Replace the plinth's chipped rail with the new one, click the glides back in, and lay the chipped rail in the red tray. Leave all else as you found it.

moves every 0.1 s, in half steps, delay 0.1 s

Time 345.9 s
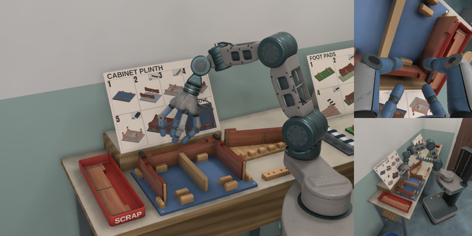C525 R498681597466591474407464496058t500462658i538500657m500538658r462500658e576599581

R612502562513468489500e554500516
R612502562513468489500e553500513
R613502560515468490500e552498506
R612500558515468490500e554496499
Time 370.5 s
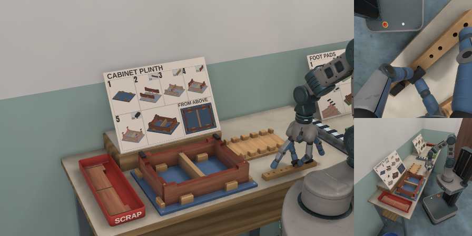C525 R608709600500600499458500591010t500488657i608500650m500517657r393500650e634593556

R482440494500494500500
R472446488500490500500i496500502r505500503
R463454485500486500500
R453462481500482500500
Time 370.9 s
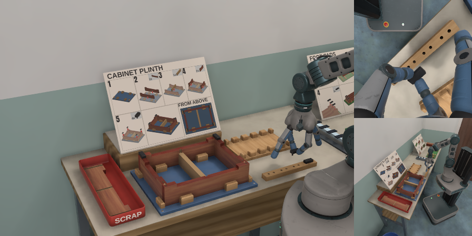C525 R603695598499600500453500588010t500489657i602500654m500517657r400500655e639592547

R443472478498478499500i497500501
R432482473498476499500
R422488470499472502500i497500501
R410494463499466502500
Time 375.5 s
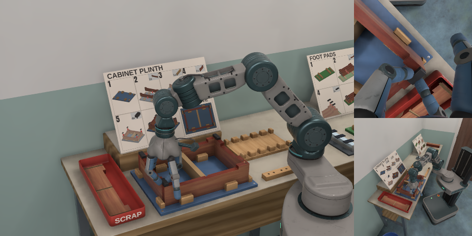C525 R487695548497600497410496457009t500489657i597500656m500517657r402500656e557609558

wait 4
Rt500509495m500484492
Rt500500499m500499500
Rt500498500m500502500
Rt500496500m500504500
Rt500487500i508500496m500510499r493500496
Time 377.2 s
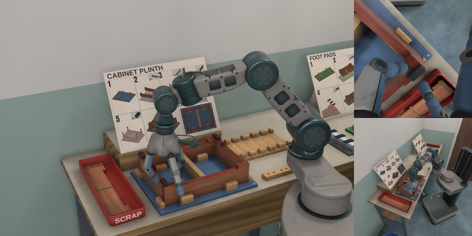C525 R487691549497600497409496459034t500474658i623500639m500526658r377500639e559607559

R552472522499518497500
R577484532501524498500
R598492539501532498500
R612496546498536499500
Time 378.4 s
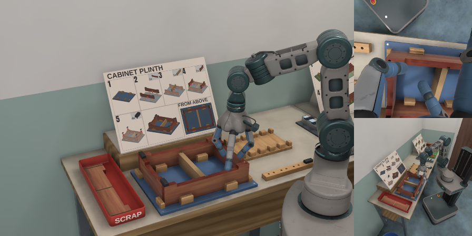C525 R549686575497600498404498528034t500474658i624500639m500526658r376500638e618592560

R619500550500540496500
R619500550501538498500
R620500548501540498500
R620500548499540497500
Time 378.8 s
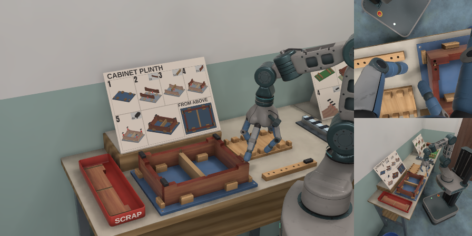C525 R574686587497600499416498555034t500474658i624500639m500526658r376500638e634592552

R616500551500538496500
R611498548500536496500
R603498543501534498500
R590500537501530498500
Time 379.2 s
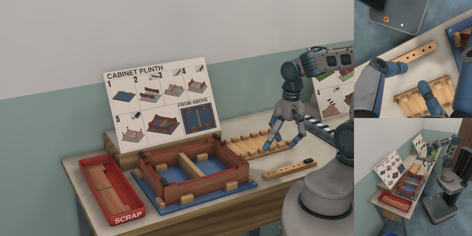C525 R598686597499600499434500576034t500474658i624500639m500526658r376500638e640592544

R576502533502526497500
R563508528500522496500
R552518522501518498500
R543532518501514498500
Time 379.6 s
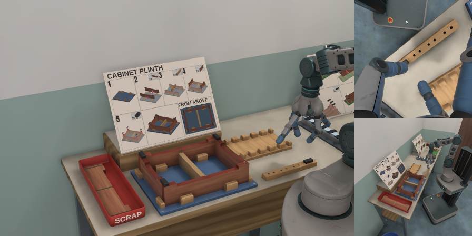C525 R613687604499600499449500586034t500474658i624500639m500526658r376500638e640592544

R533546515501510498500
R523554512501508498500
R516558507501506498500
R510552503500504500500
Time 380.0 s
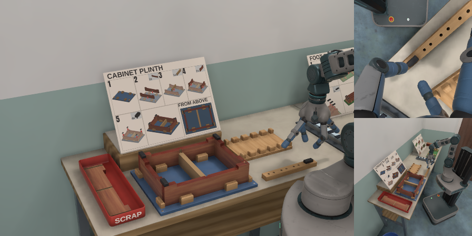C525 R620695606500600499455500589034t500474658i624500639m500526658r376500638e639592549

R503542502
R501530498
R501520498
R500512500
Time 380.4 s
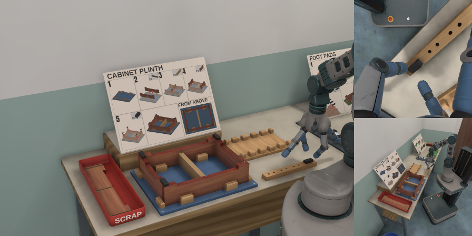C525 R621705607500600499457501590034t500474658i624500639m500526658r376500638e637593555

R500508500
R498506499
R498504499
R499502502
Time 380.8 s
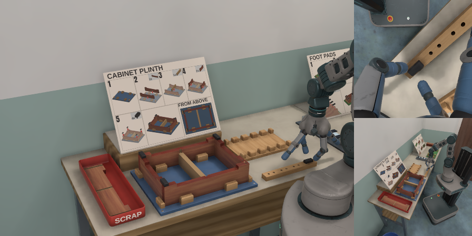C525 R621707607500600499457501590034t500474658i624500639m500526658r376500638e637593556

hold
R500500500
hold
hold
R500512500
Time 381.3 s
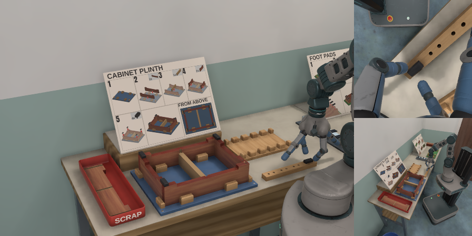C525 R621707607500600499457500590034t500474658i624500639m500526658r376500638e637593557

R499522497
R499522497501500498500
R498514499
R498510499
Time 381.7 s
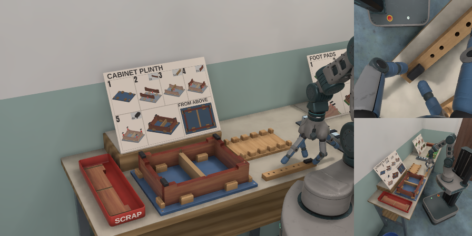C525 R621711606500600500457500590034t500474658i624500639m500526658r376500638e635593559

R500508500
R500506500
hold
R500502500
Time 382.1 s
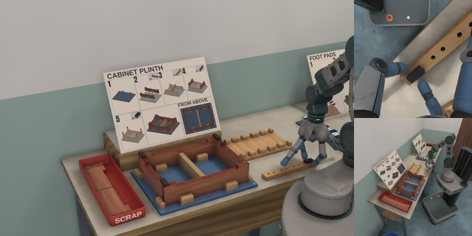C525 R621712606500600500457500590034t500474658i624500639m500526658r376500638e635594560

R500500500502500501500
hold
hold
hold
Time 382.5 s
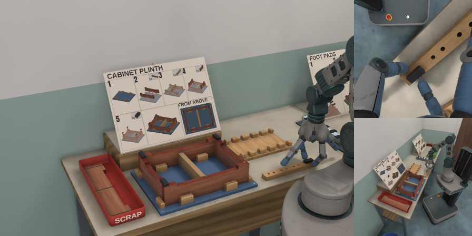C525 R621713607500600501457499590034t500474658i624500639m500526658r376500638e635594560

Rt500506500m500494500
hold
Rt500506500m500494500
Rt500506500m500494500
Rt500501500m500494500
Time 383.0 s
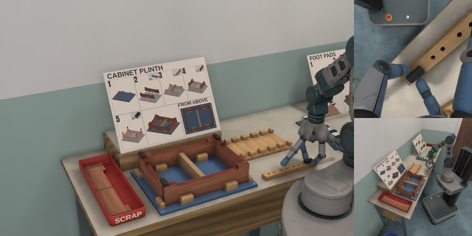C525 R621713606500600500457500590020t500480658i624500639m500520658r376500638e635594560

Rt500500499m500494499
Rt500505497m500495497
Rt500509497i497500503m500493496r504500503
Rt500507498i493500506m500493496r507500506
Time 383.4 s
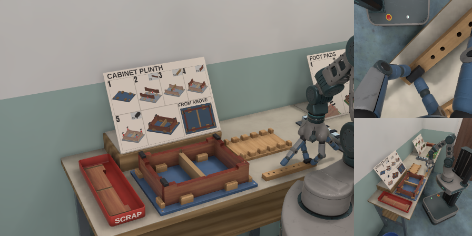C525 R621712607500600501457499590013t500483657i623500639m500515657r377500639e635594560

R500502500i493500506
Ri493500506r507500505
Ri493500505r507500505
Rr507500505
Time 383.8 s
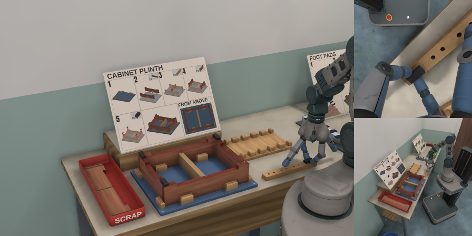C525 R621712606500600500457500590012t500484657i616500645m500515657r385500645e635594560

Ri496500503r507500505
Ri495500503r507500505
R500500500t500506497m500491495
R500492500t500511494i499500500m500484491r502500501
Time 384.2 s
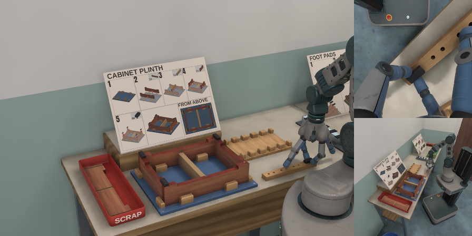C525 R621712606500600500457500590012t500484657i609500650m500515657r393500651e635594560

R500478500i498500501m500483491r499500499
R497458501t500512494i497500501m500482490
R492442498500496500500i497500502m500481489r501500500
R484436495500490500500t500513494i497500501m500480489r502500501
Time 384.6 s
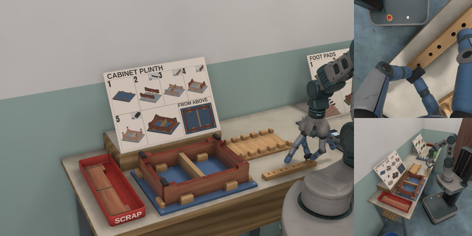C525 R620704606500600501456499590010t500485656i606500651m500515656r393500651e637592553

R477440491500484500500t500513493i498500501m500479488r503500502
R469448489498478499500t500514492i498500501m500478487
R460456485497472501500t500515492i498500501m500477486r503500502
R448468481499466502500i497500502m500476485
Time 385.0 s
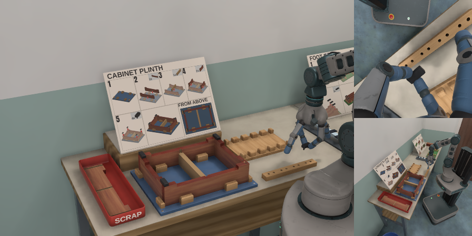C525 R614693604500600501443499582010t500486656i603500653m500515656r396500653e639592546

R441476479500462500500t500516491i497500502m500475484r502500501
R431486475500454500500i497500502m500474483r502500501
R420494473499448502500
R407500468499438502500t500517490i497500501r502500501
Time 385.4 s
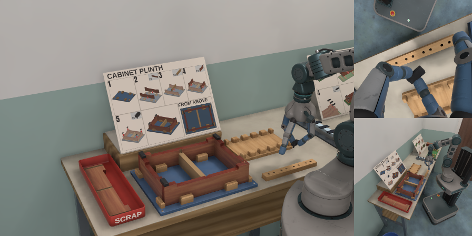C525 R600689599499600501419499559010t500486656i600500655m500514656r399500654e639592546

R395502461499428502500
R387500459499424502500
R387500459501426503500r502500501
R395500461501430503500
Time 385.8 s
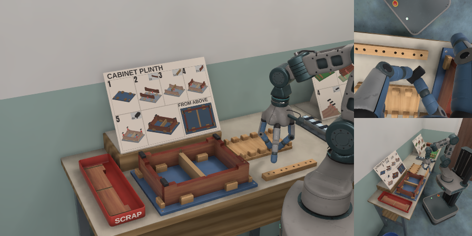C525 R577689590498600500400498510010t500486656i598500655m500515656r400500655e632592554

R407500465499436502500
R421500472499448502500
R436502478501458503500
R452502483501468503500
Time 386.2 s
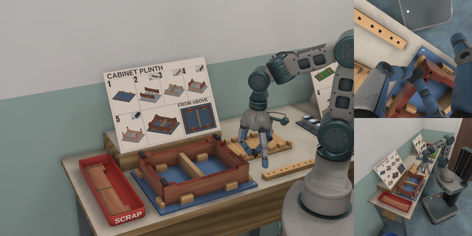C525 R560690583498600499405498470010t500486656i598500655m500515656r401500655e621592560

R466502487500476500500
R477502491500484500500
R484504495501490503500
R492504498501494503500
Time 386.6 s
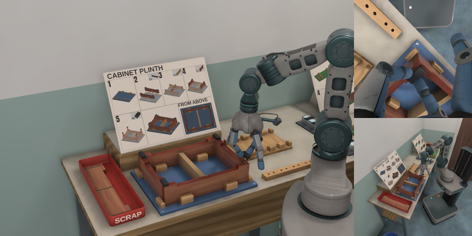C525 R554690581497600499410497457010t500486656i598500655m500515656r401500655e617592561

R497506498
R500506500
hold
hold
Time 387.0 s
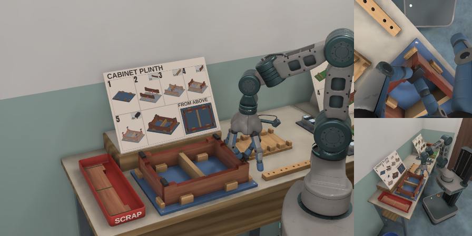C525 R554691581497600499410497456010t500486656i598500655m500515656r401500655e616592562

hold
hold
R500502500499502497500
R500506500499502495500
R498508499499502495500
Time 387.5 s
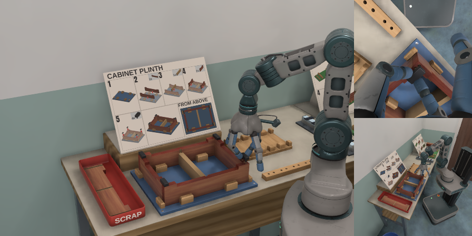C525 R554692581498600499410498457010t500486656i598500655m500515656r401500655e616592562

R500506500
R500506500
R500508500
R500510500
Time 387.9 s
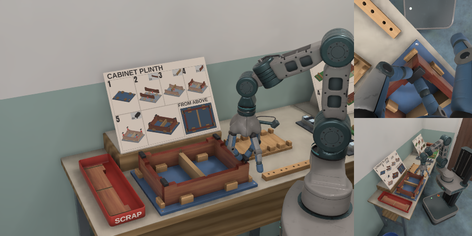C525 R554693581500600499409499458010t500486656i598500655m500515656r401500655e614592562

R500510500
R499510502
R499510502
R500508500
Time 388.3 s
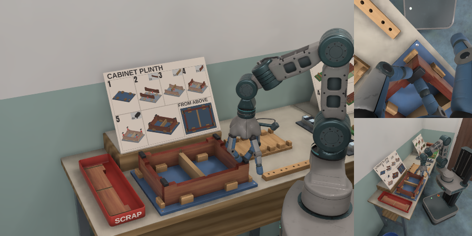C525 R554695581500600499409500458010t500486656i598500655m500515656r401500655e613592563

R500508500
R499510502
R499500502
hold
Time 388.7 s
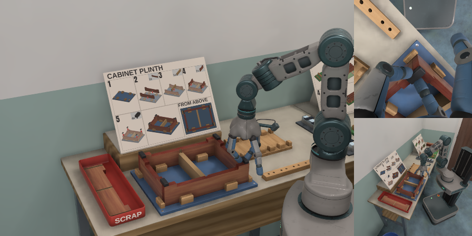C525 R554696581500600499409499458009t500486656i598500655m500514656r401500655e612592563

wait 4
Rt500511494m500482490
Rt500503499m500496498
Rt500499500m500502500
Rt500497500m500503500
Rt500493500i503500498m500506500r497500498
Rt500487500i515500492m500512500r486500492
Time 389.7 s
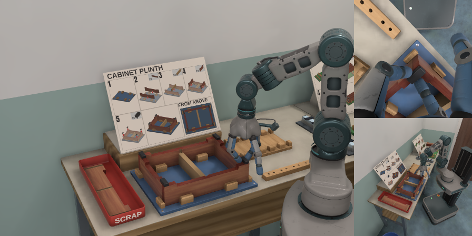C525 R554695581500600499409499458016t500483656i598500655m500518656r401500655e612592563

Rt500489501i518500489m500511501r485500491
Rt500494501i515500491m500507501r486500490
Ri512500492r489500491
Ri509500493r490500492
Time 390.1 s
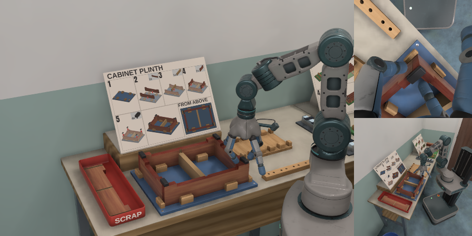C525 R554696581500600499409499458037t500472657i614500646m500528657r387500647e612592563

R500496500i507500494
R500486500r495500496
R501472498
R501452498
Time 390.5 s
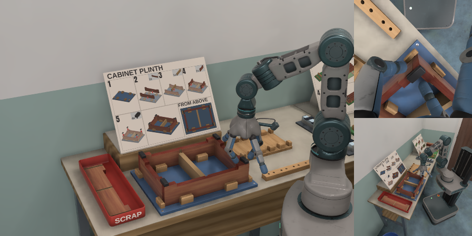C525 R554694581500600499409499458038t500472657i623500639m500528657r377500639e614592562

R505438499
R514430497
R526430492
R542436488
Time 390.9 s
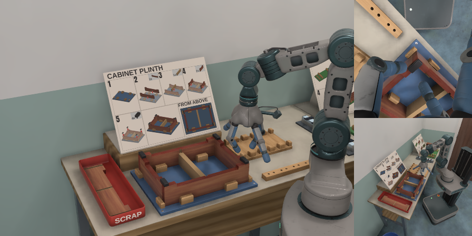C525 R555682581500600499409499457038t500472657i624500638m500528657r376500638e620592560

R554446488
R558456485
R552468487
R539478489
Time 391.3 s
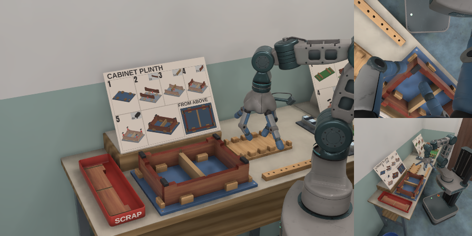C525 R565670578499600499409499458038t500472657i624500638m500528657r376500638e633593556

R525486494
R511494497
hold
hold
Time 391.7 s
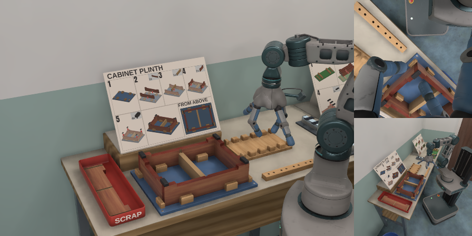C525 R571667577500600499409499457038t500472657i624500638m500528657r376500638e639595553

hold
hold
hold
hold
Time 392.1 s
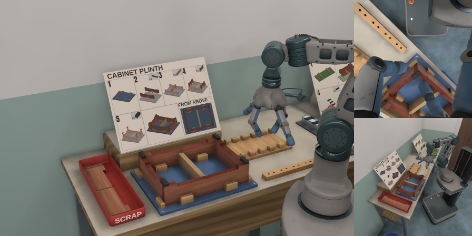C525 R571667577500600499409499458038t500472657i624500638m500528657r376500638e639595553

hold
hold
hold
